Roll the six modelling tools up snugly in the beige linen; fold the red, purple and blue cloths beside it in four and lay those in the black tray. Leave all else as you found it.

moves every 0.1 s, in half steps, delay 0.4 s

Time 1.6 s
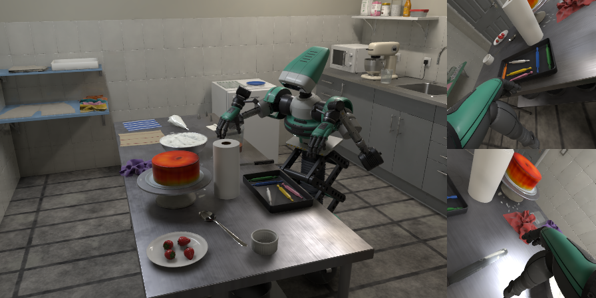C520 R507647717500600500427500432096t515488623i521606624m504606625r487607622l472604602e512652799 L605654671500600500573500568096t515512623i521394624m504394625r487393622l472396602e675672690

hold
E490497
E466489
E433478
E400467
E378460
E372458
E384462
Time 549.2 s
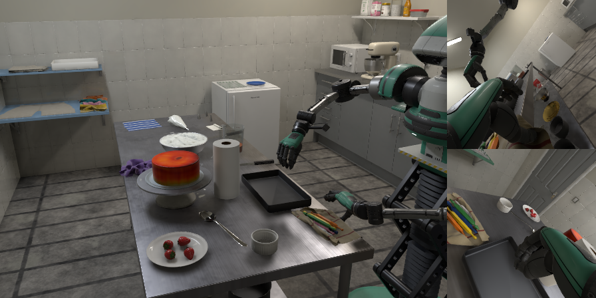C520 R566650619487598484439480424003t515538624i521556625m504556625r487556622l472558609e640593709 L607685589461576552512560421076t515499624i521408626m504408626r488407621l472406608e698639511

L497486514
L495486515e486494497
L494488517
L494488517
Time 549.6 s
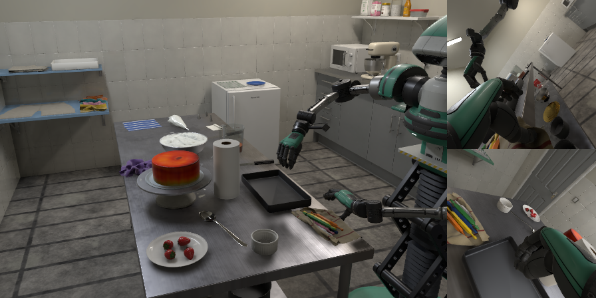C520 R566650619487598484439480424003t515538624i521556625m504556625r487556622l472558609e640593709 L607684591462576552512560421076t515499624i521408626m504408626r488407621l472406608e698639511

L494490517
L495490515
L497492516
L496494518
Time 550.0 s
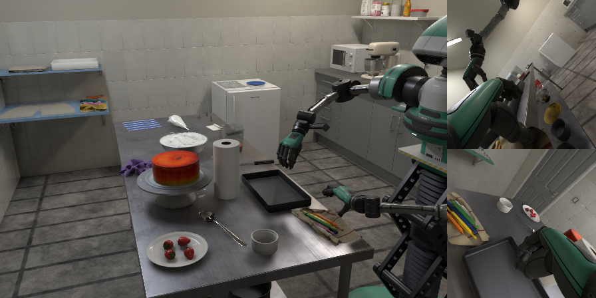C520 R566650619487598484439480424003t515538624i521556625m504556625r487556622l472558609e640593709 L606681595462576552512560421076t515499624i521408626m504408626r488407621l472406608e695638511

L495496520
L495496520
L493496519
L493498519
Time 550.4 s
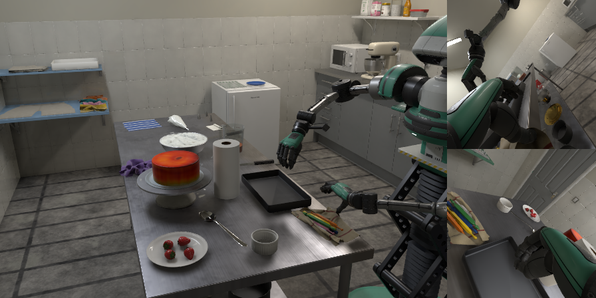C520 R566650619487598484439480424003t515538624i521556625m504556625r487556622l472558609e640593709 L605680598462576552512560421076t515499624i521408626m504408626r488407621l472406608e693638512

L497498516
L498496512
hold
hold
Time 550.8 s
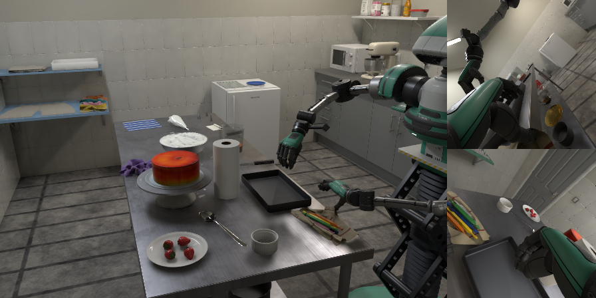C520 R566650619487598484439480424003t515538624i521556625m504556625r487556622l472558609e640593709 L603679602462576552512560421076t515499624i521408626m504408626r488407621l472406608e691639514

hold
hold
hold
hold
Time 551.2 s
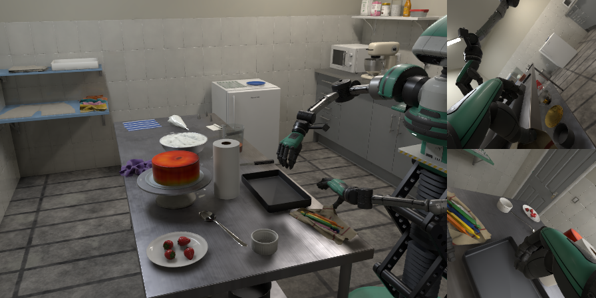C520 R566650619487598484439480424003t515538624i521556625m504556625r487556622l472558609e640593709 L603679604462576552512560421076t515499624i521408626m504408626r488407621l472406608e690639515

hold
hold
hold
L501498498502498501500
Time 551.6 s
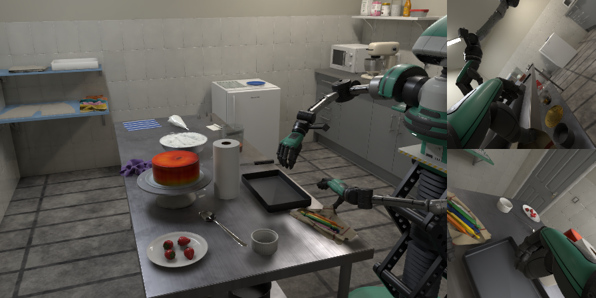C520 R566650619487598484439480424003t515538624i521556625m504556625r487556622l472558609e640593709 L603679603461576552512560421076t515499624i521408626m504408626r488407621l472406608e691639515

L499496497504492499500
L496492494510486497500
L492490493512482496500
L493490491514480496500
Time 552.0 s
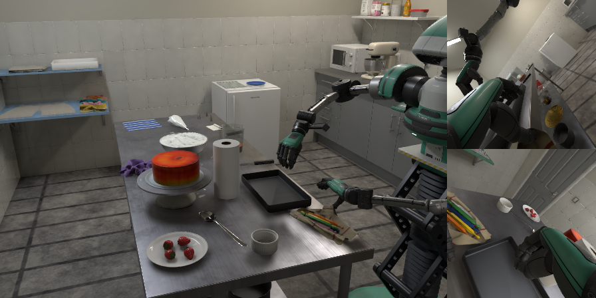C520 R566650619487598484439480424003t515538624i521556625m504556625r487556622l472558609e640593709 L603679603461576552513561421076t515499624i521408626m504408626r488407621l472406608e691639515

L494488492514480496500
L494490494514480496500
L492490493512478496500
L493492491511478498500
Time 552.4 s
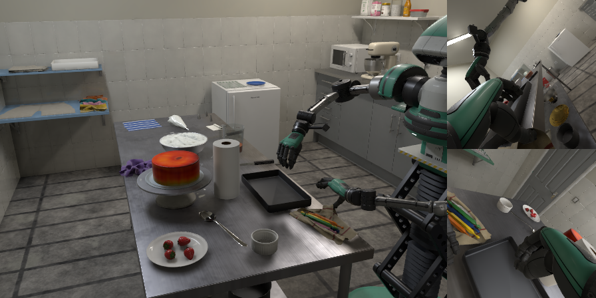C520 R566650619487598484439480424003t515538624i521556625m504556625r487556622l472558609e640593709 L602677602457573553523566428076t515499624i521408626m504408626r488407621l472406608e695641515

L493494489511478500500e528512510
L493496489511478500500
L491496488511478500500
L491498488510478501500
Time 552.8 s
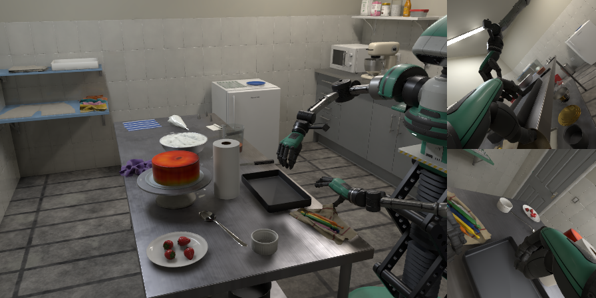C520 R566650619487598484439480424003t515538624i521556625m504556625r487556622l472558609e640593709 L600675600451569552535571439076t515499624i521408626m504408626r488407621l472406608e701643517

L492498487510476501500
L492498487510476501500
L490498486510478501500
L491498488508482501500
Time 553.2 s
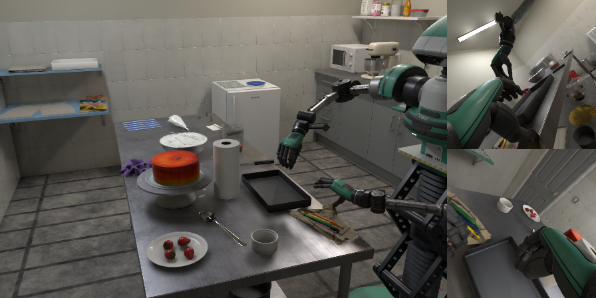C520 R566650619487598484439480424003t515538624i521556625m504556625r487556622l472558609e640593709 L597674597442565549545576453076t515499624i521408626m504408626r488407621l472406608e707646522

L494498492504486499500
hold
hold
L500500500
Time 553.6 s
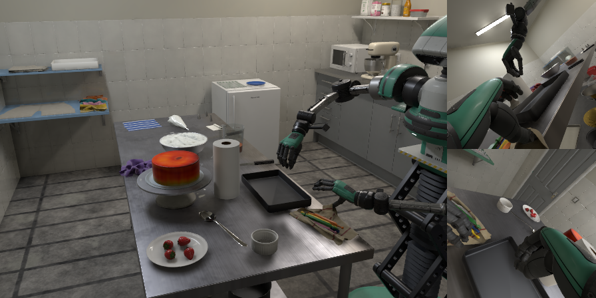C520 R566650619487598484439480424003t515538624i521556625m504556625r487556622l472558609e640593709 L596674595435562544550579464076t515499624i521408626m504408626r488407621l472406608e714649531

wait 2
Lt500497500i500502500m500503500r500503500l500503501
Lt500491500i500507500m500508500r500509500l501508502
Lt500488500i500511500m500512500r500512500l500512501
Lt500488500i500511500m500512500r500512500l500510500
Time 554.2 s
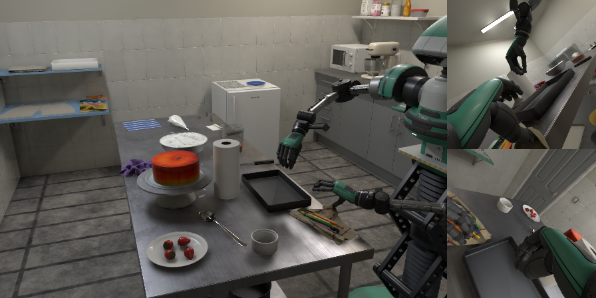C520 R566650619487598484439480424003t515538624i521556625m504556625r487556622l472558609e640593709 L595673594434562543552579466076t515499624i521408626m504408626r488407621l472406608e715650532

Lt500489500i500511500m500512500r500512500
Lt500490500i500512500m500513500r500512500l500507499
Lt500491500i500512500m500513500r500512500l500511500
Lt500490500i500513500m500511500r500511500l500511500
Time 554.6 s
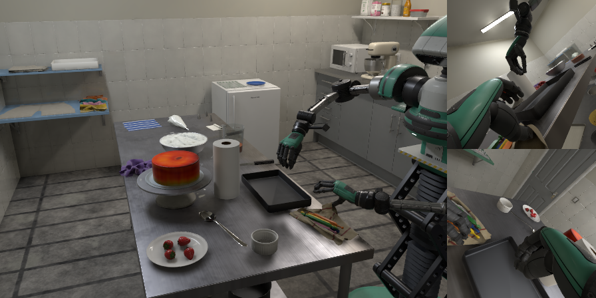C520 R566650619487598484439480424003t515538624i521556625m504556625r487556622l472558609e640593709 L595673594434562543552579466054t515488624i521418626m504420626r488419621l473420610e715650532

Lt500490500i500506500r500505500l500505500
Lt500496500m500502499r500505500l500506500
Lt501493498i500506498m500505498r500508500l500510500
Lt500499500i500503500m500501500r500502500l500502500
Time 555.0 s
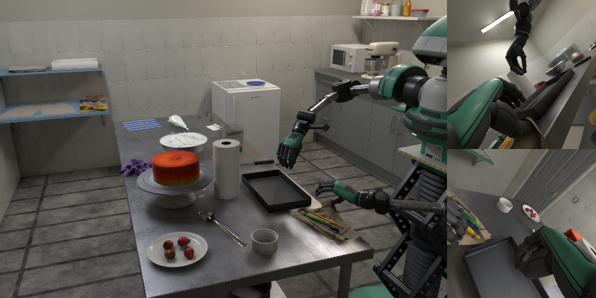C520 R566650619487598484439480424003t515538624i521556625m504556625r487556622l472558609e640593709 L595673594434562543551579466024t515475625i521435626m504437626r488436622l472432609e715650532

Lt500497499i500502499r500502500l500502500
Lt501490498i500504499m500501500r500502500l500502500
Lt500501500i500499500m500501500r500498500l500499500
L501502496t500497499i500502500m500502499r500503500l500503500
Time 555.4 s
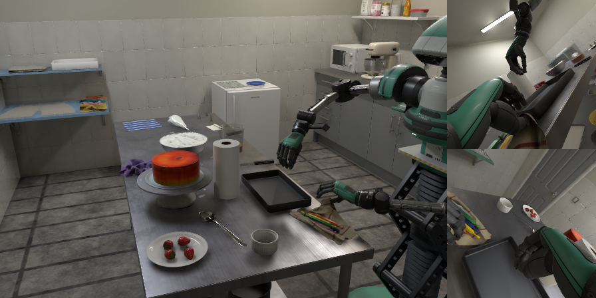C520 R566650619487598484439480424003t515538624i521556625m504556625r487556622l472558609e640593709 L595673594434562543551579466014t515469624i521440625m504440625r488441622l472439609e715650532

L503504491t499504501i500497501m500498500r500496500l500497500
L507506487
L507506486
L507506487t500501501r500499500
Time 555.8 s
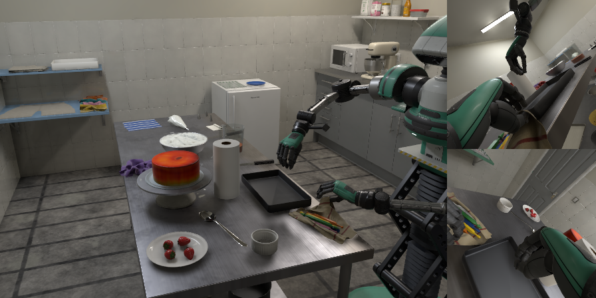C520 R566650619487598484439480424003t515538624i521556625m504556625r487556622l472558609e640593709 L595674594434562543551579466011t515466623i521440625m504441625r488441622l472439610e715650532

L503504491
L502504494
hold
hold
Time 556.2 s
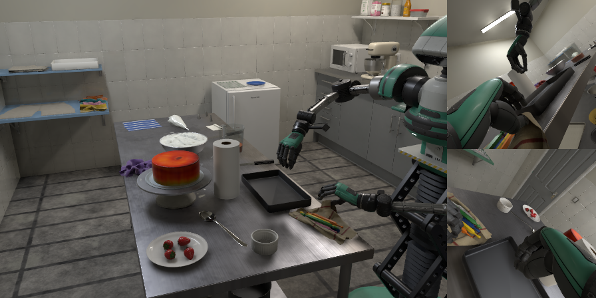C520 R566650619487598484439480424003t515538624i521556625m504556625r487556622l472558609e640593709 L597675591434562543551579466014t515468624i521439625m504439625r488438622l472437610e717650532

hold
hold
Lt500499500r500501500l500502500
Lt500494500i500505500m500505500r500505500l500506500
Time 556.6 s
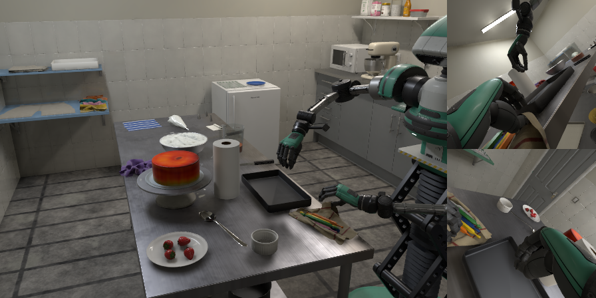C520 R566650619487598484439480424003t515538624i521556625m504556625r487556622l472558609e640593709 L597675590434562543551579466014t515468624i521439625m504439625r488438622l472437610e717650533

hold
Lt500495500i500505500m500505500r500505500l501506500
Lt500495500i500505500m500505500r500505500l501506500
Lt500495500i500505500m500505500r500505500l500506500
Lt500495500i500506500m500505500r500505500l500506499
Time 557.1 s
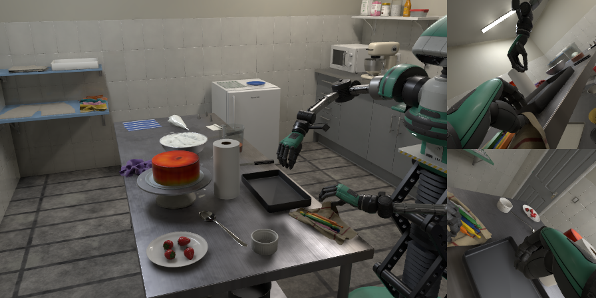C520 R566650619487598484439480424003t515538624i521556625m504556625r487556622l472558609e640593709 L597675590434562543551579466009t515465625i521441625m504441625r488441622l472440610e717650533

Lt500494500i500506499m500505500r500505500
Lt500493499i500507498m500505500r500505500
Lt501495498i500505498m500501499
Lt501490496i499508497m501502498
